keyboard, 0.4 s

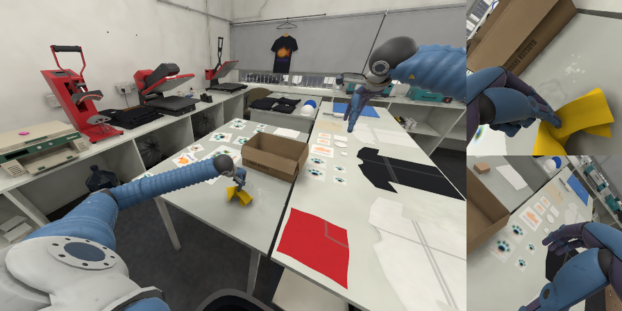R 437 220 559, 0 100 0, 49 0 87, 116, tips 15 -27 139, 23 111 142, 6 111 142, -11 112 137. L 29 586 587, 1 100 1, -58 2 -82, 0, tips 17 -36 144, 15 -50 144, 6 -35 70, -9 -36 58. Camera 649, 0 54 84, 100 1 0

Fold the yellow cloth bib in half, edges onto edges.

R> d1 L> d5 f4 w6 k3 j2 middle 0 -1 0
